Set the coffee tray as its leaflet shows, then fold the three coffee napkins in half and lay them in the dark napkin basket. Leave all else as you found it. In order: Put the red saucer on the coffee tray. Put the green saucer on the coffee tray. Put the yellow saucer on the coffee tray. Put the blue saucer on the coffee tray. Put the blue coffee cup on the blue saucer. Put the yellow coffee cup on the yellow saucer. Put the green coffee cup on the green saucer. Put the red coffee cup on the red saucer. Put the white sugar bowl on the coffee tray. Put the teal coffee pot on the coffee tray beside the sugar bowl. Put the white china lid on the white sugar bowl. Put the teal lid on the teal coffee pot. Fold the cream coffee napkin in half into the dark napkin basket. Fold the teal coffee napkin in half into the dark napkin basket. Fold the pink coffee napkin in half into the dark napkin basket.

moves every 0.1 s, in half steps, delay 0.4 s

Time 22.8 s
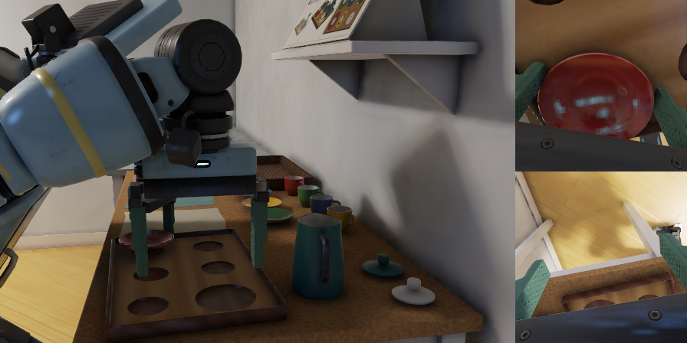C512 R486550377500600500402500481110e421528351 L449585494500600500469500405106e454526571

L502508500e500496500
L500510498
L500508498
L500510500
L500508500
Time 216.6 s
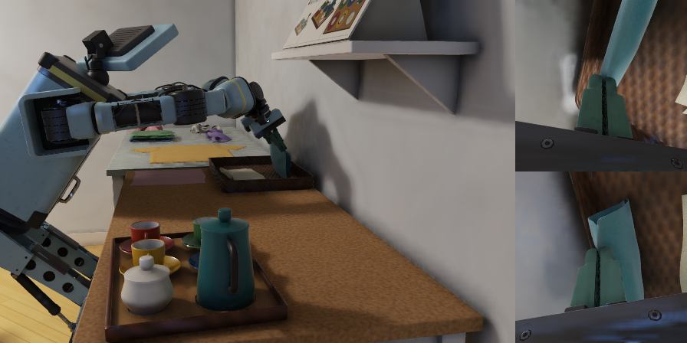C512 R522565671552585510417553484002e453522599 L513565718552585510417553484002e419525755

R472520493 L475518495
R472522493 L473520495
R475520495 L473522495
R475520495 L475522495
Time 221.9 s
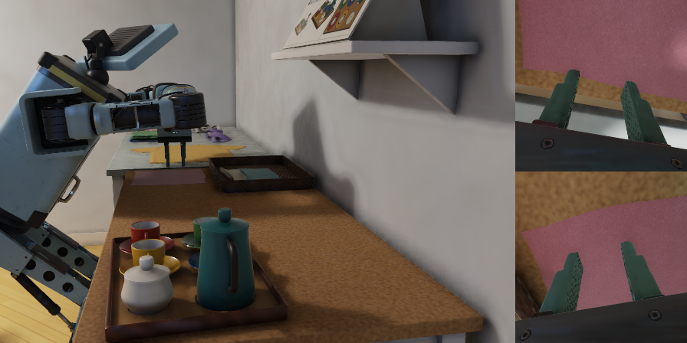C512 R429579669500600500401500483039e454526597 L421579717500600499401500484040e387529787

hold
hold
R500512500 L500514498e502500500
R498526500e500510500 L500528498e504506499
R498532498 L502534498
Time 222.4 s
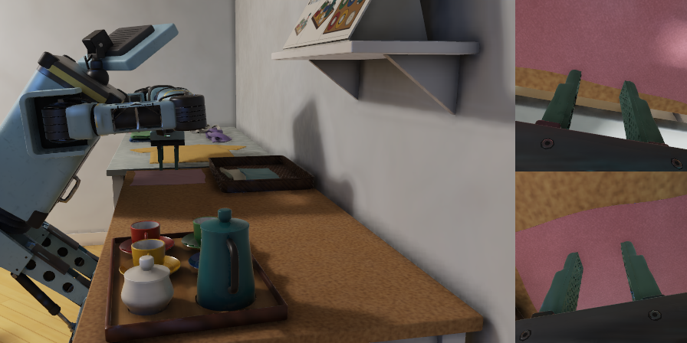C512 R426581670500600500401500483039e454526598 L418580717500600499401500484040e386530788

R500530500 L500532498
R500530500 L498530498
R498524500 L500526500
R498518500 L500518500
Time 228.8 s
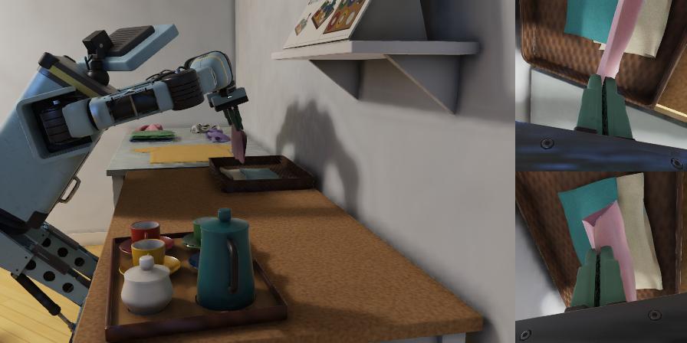C512 R491548670533594506408534482002e451511594 L482547717533594506408534482002e410514765

R568514505501500485500 L565514508502500487500
R566514506501500485500 L565514508502500487500e517506474
R566514504502500487500 L567514508504500487500
R564514504502500489500 L567514508504500487500
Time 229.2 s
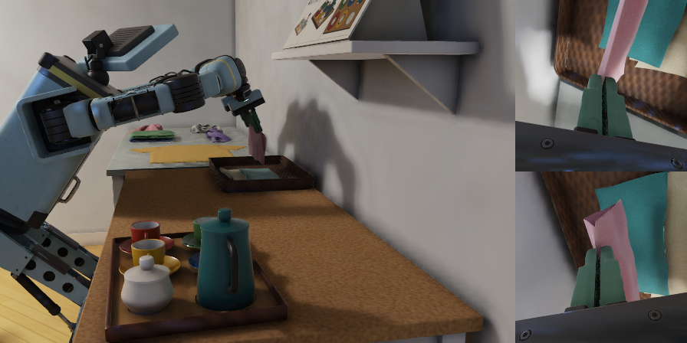C512 R506550671542590508411543483002e452514598 L497549718542590508411543483002e415516759

R564516506502500487500 L565516508502500489500
R562516506502500487500 L561514511502500489500
R552514506502500489500 L549512509504500489500
R538508505502500491500 L536510507502498491500
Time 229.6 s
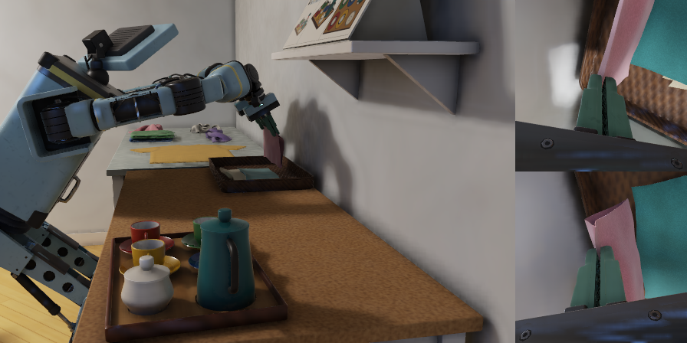C512 R520552672549587510415550483002e451517604 L511552719549586509415550484002e419518752

R521504502 L520506506
L507504505502500498500
hold
hold
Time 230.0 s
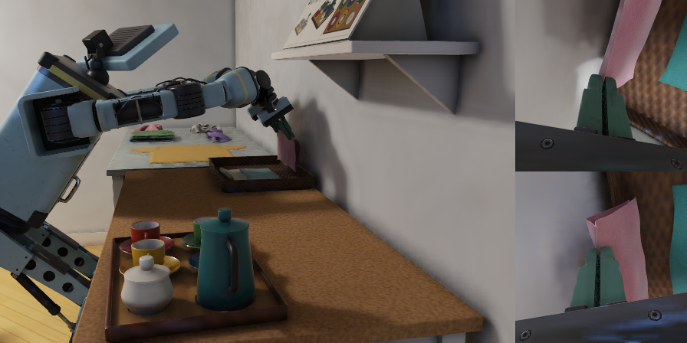C512 R532555673555583511419556484002e450520611 L523554721555583510419556485002e423521745

hold
hold
L498502502
hold
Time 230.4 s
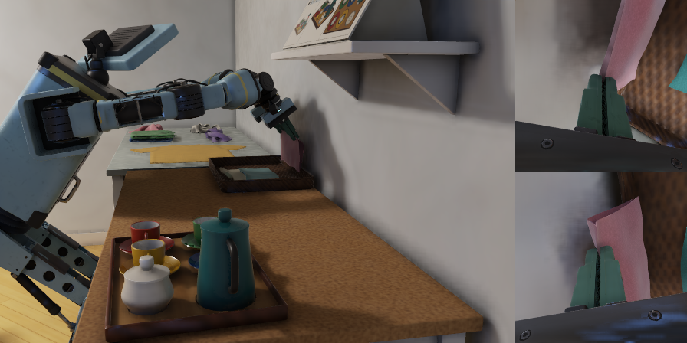C512 R534555674556582511420557484002e450520612 L525555721556582511420557485002e423521745

hold
hold
hold
hold
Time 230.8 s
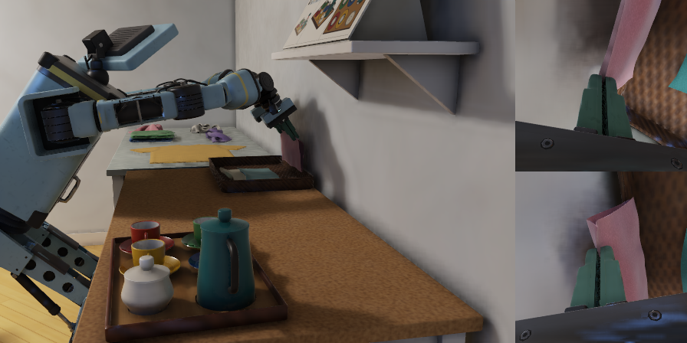C512 R534555674556582511420557484002e450520612 L524555721556582511420557485002e423521745

hold
hold
hold
R502514498 L500516502
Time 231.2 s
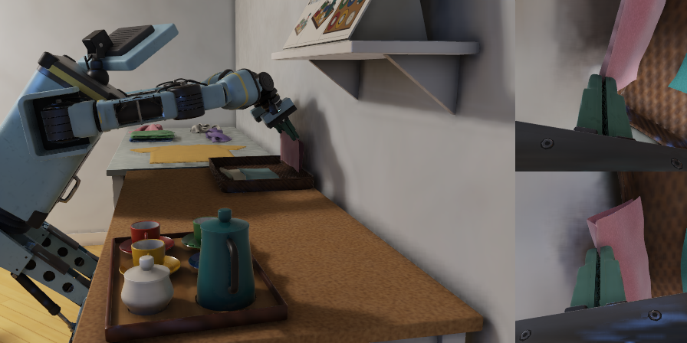C512 R534555674556582511420557484002e450520612 L524555721556582511420557485002e423521745

R502528498 L500528500
R500536498 L498536500
R495534497 L494536501
R485530497 L486532501
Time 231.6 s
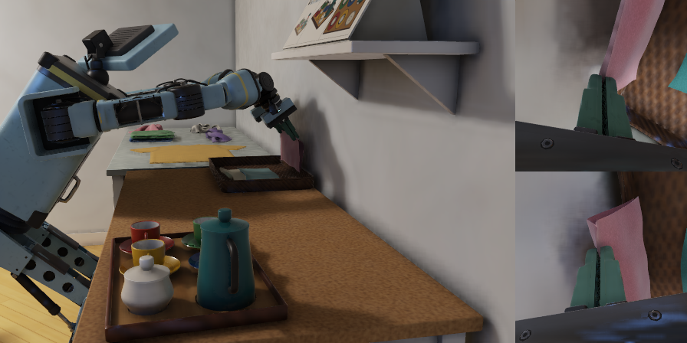C512 R534555674556582511420557484002e450520612 L524555721556582511420557485002e423521745

R477526494 L477528498e492508524
R472522493 L473522497e489502527
R472520493 L473520495
R473520495 L473520495
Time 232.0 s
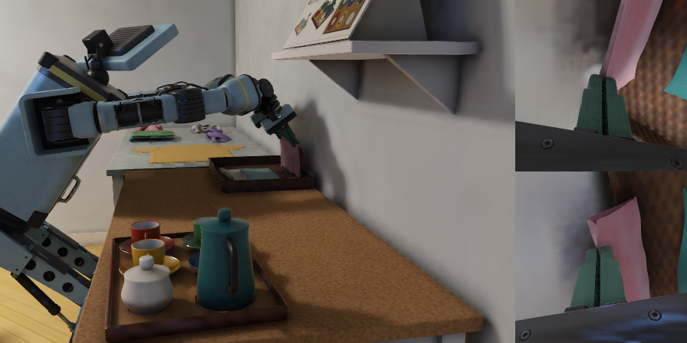C512 R533562673556582511420557484002e452523608 L524562720556582511420557485002e423525748

R473522495498500502500 L471524497498500502500
R475522495 L471524497
R475522497 L473522497500500502500
R475522495500502502500 L475522495501500504500
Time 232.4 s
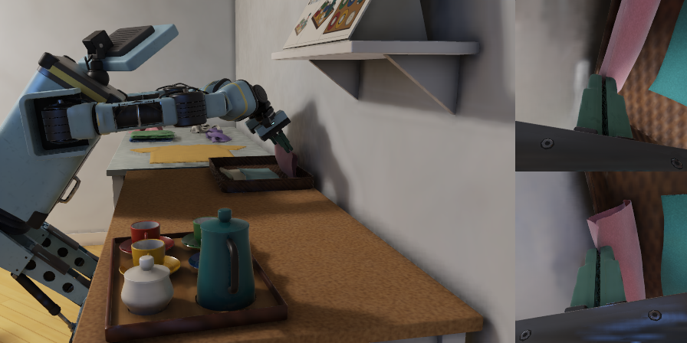C512 R528566672556582511420558484002e453524603 L519565719557582511420558485002e421526752

R475524495499502504500 L475522495
R475524495 L475522497
R475522495 L475520497500500502500
R475520495500500502500 L475518497
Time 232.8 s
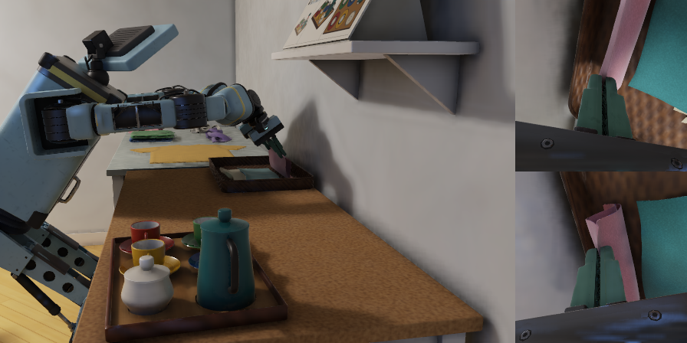C512 R522571671555582511419557484002e454526597 L512571718555583510419556485002e418528757

R475520495 L475520495498500502500
R477518494 L477522496e492500512
R478518494 L479520498e492500512
R478520494498500502500e500500488 L479520496500500502500
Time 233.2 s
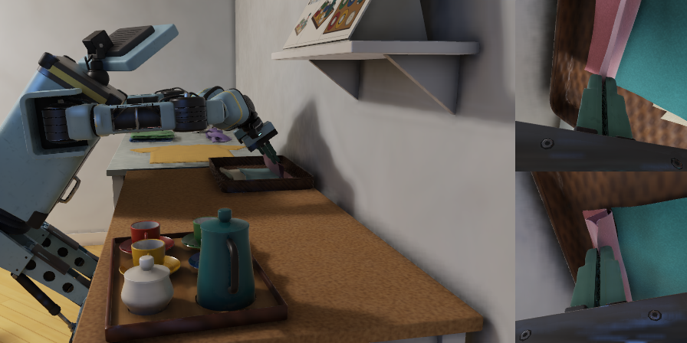C512 R516576670554583510418555484002e454528594 L507575717554584510418555484002e416530760

R478522494 L477522496
R481518496 L479518498
R479520496 L479518498
R481518496500500502500 L481518497
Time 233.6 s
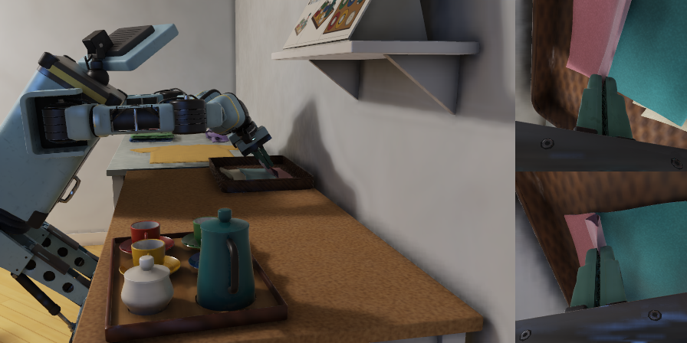C512 R511580669553584510418554484002e454529591 L502580716553584509417554484002e415531762

R485516497 L481516497500498502500
R492510500 L489510498
hold
R500500500 L500500500
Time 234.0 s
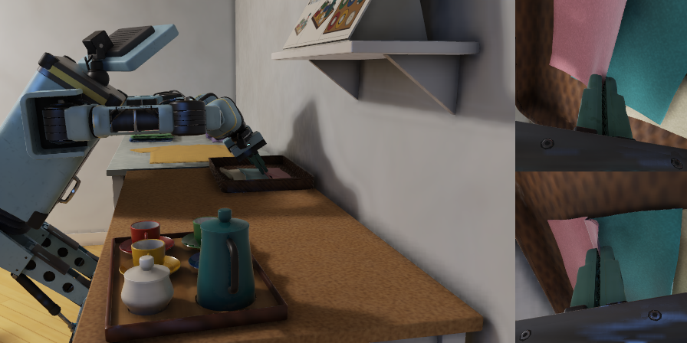C512 R506584668552585510417553484002e454530589 L497584715553584510417554484002e413533764

hold
hold
hold
R500498500500500500514 L500500500500500500515
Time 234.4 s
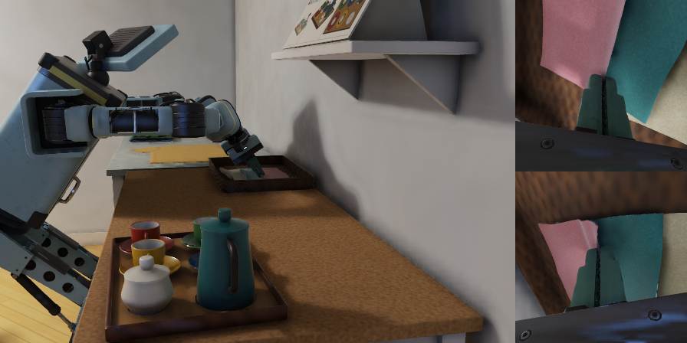C512 R505586668552585510417553484002e454531589 L495586715552585510417553483002e413533765

R500498498500500500507 L500498500500500500506
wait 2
R500498502500500500506 L500500500500500500508
R500498500
hold
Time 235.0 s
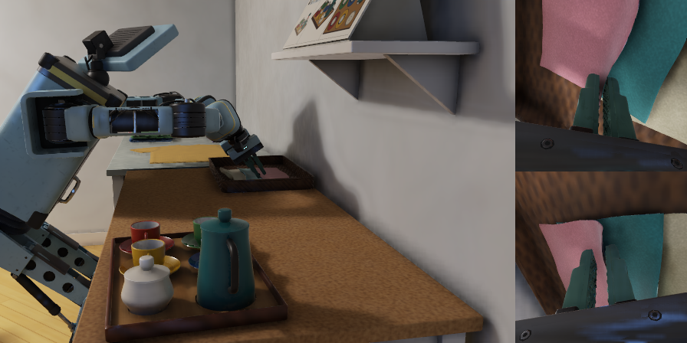C512 R505586668552585510417553484007e454531589 L495585715552585510417553483006e413533765

hold
R498498500500500500505 L498500500500500500504
R498494498 L496496501
R494488499498500502500 L494490499500500502500
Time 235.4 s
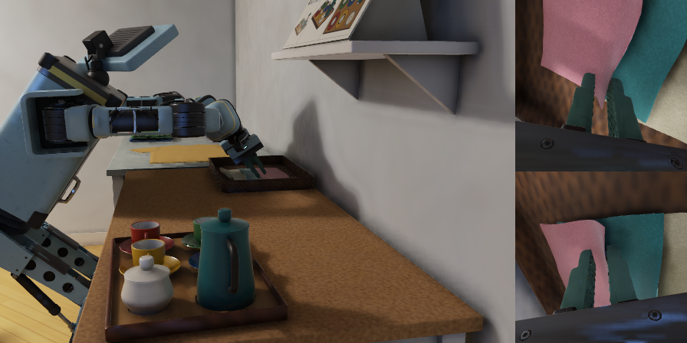C512 R505585668552585510417553484013e454531589 L495585715552585510417553483014e413533765

R489482498499500504500 L491482498499500504500
R483472495500500508509 L485474497499502506509
R478462490498500511500 L477462494498500509500
R469454488498500511509 L470454492498500511508
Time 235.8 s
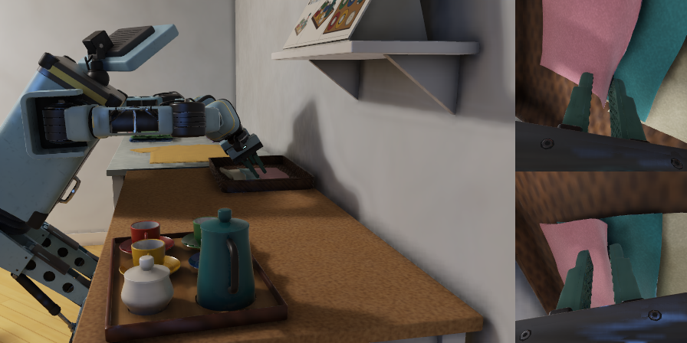C512 R505585668552585510417553484018e454530589 L495585715552585510417553483018e413533765

R461448487498500511500 L466452490498500513500
R452450481496500513511 L457452490498500513511e494468503
R446456474496500513500 L447454490498500513500e489466508
R437464467498500513512 L434462486498500513513e486476513
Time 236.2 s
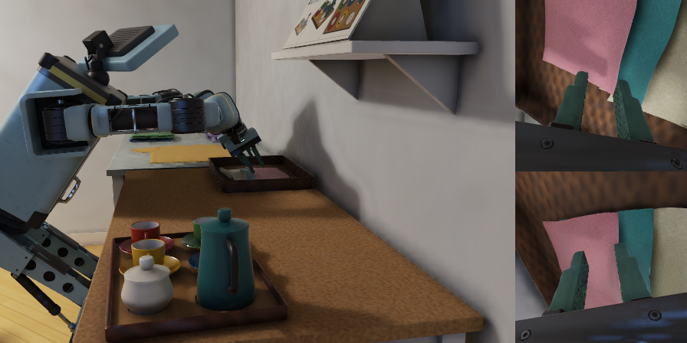C512 R500578666546588509414547483034e454525586 L491578714547588509414548483034e412529766

R429472461498500513500 L421472482496500513500e485484515
R425476457496500513512 L417478481496500513512e483482518
R425478459496500511500 L417478481498500513500
R423480462498500511512 L417478481498500513512
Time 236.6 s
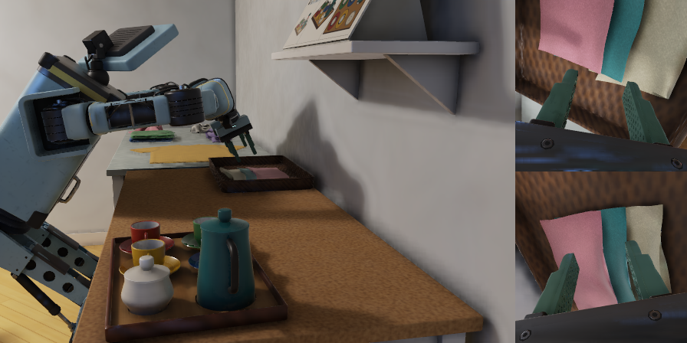C512 R489567661539592508410539482054e453520581 L480568712539592508410540483053e410523768

R421480460498502513500e487478462 L417476481498500513500
R418480457496502513512e487482464 L417476481498500513513
R419480459496500513500e487486466 L417476481496500513500
R425482459498500513510e486486468 L421480482496500513509
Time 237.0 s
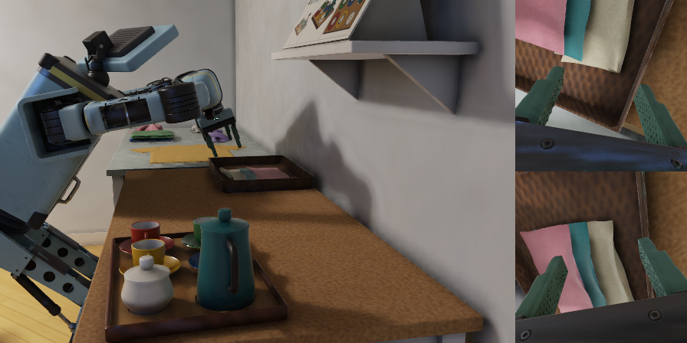C512 R475563654532595506407533481072e451518574 L465563708532595506407533482071e407520770

R432482462498500511500 L428480483498500511500
R445484470498500509504 L440484485500500508505
R461490479497500507500 L457490490499498506500
R478494490499500506500 L477494494499500504500
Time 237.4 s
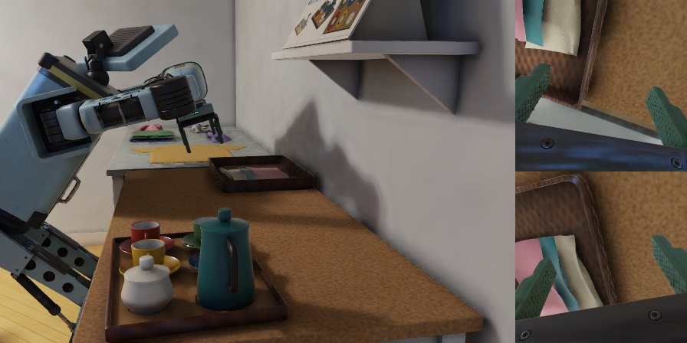C512 R456557644523597505405524481103e448513564 L445557704523597504404523482103e403515773

R491498496 L489498498
L498500498
hold
hold
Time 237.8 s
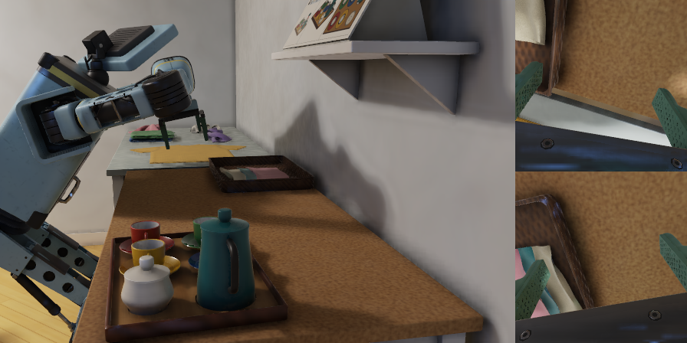C512 R445554638518598503404518481110e446512560 L433554701518598504404518481110e403513773

hold
hold
hold
hold
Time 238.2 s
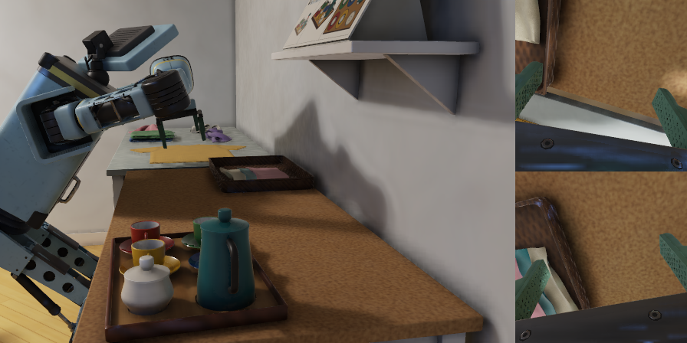C512 R445554637517599504403517481110e446512560 L433554701517598503403518482110e403513773

hold
hold
hold
hold
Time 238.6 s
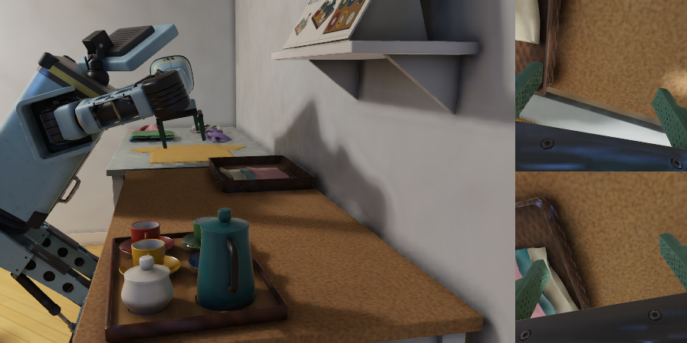C512 R445554637517599504403517481110e446512560 L433554701517598503403518482110e403513773

hold
